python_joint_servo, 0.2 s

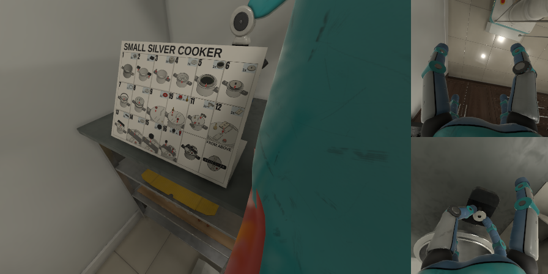R joints 10 107 -44 106 100 -53 -63, 286 -584 95, 0 0 -100, 34 94 0, 18, tips 0 -16 123, 79 0 121, 0 16 123, -79 0 121. L joints 63 82 -69 140 -95 80 -48, 300 297 166, 0 0 -100, -50 -87 0, 126, tips 0 73 123, 73 0 123, 0 -73 123, -73 0 123. Torso joints 505. Base. Head -60 38. Camera 119 -75 291, 39 -68 -62, -87 -50 0
right.servo_j([0.170, 1.869, -0.762, 1.848, 1.740, -0.923, -1.095])
right.gripper.move(0.018)
right.move_thumb(0.000, -0.016, 0.123)
right.move_index(0.079, 0.000, 0.121)
right.move_middle(0.000, 0.016, 0.123)
right.move_ring(-0.079, 0.000, 0.121)
left.servo_j([1.105, 1.439, -1.201, 2.443, -1.657, 1.391, -0.836])
left.gripper.move(0.126)
left.move_thumb(0.000, 0.073, 0.123)
left.move_index(0.073, 0.000, 0.123)
left.move_middle(0.000, -0.073, 0.123)
left.move_ring(-0.073, 0.000, 0.123)
torso.move(0.505)
base.move(0.000, 0.000, 0.000)
head.move(-1.046, 0.662)

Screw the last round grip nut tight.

right.servo_j([0.169, 1.872, -0.762, 1.850, 1.742, -0.922, -1.095])
right.gripper.move(0.003)
right.move_thumb(0.000, -0.010, 0.121)
right.move_index(0.080, 0.000, 0.120)
right.move_middle(0.000, 0.008, 0.120)
right.move_ring(-0.083, 0.000, 0.119)
head.move(-1.044, 0.663)
